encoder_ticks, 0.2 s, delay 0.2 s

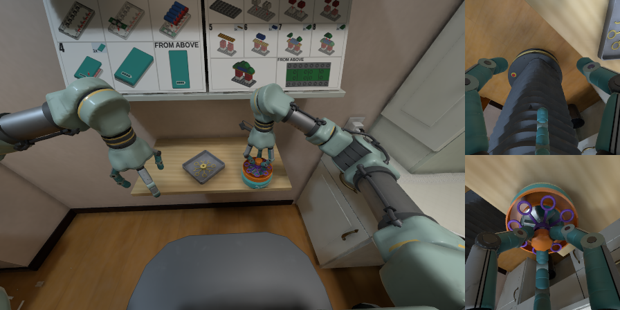R joints 75 25 -63 95 137 -147 -158, 514 -124 104, -1 -1 -100, 22 -98 1, 26, tips 0 -21 146, 17 10 146, -19 11 147. L joints 96 52 -82 125 -122 122 11, 395 232 160, 0 0 -100, 94 -35 0, 99, tips 0 58 147, 50 -29 147, -50 -29 147. Torso joints 295. Base. Head -3 44. Camera 108 -3 534, 71 -4 -70, -5 -100 0
2906,2331,1333,3134,3609,377,250,26,0,-21,146,17,10,146,-19,11,147,3145,2642,1118,3470,665,3436,2176,99,0,58,147,50,-29,147,-50,-29,147,295,0,0,2048,2016,2549

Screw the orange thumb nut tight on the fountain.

2911,2332,1325,3132,3604,390,280,9,0,-10,141,6,3,140,-5,2,139,3145,2642,1118,3471,666,3436,2176,100,0,58,147,50,-28,147,-50,-29,147,295,0,0,2048,2016,2549
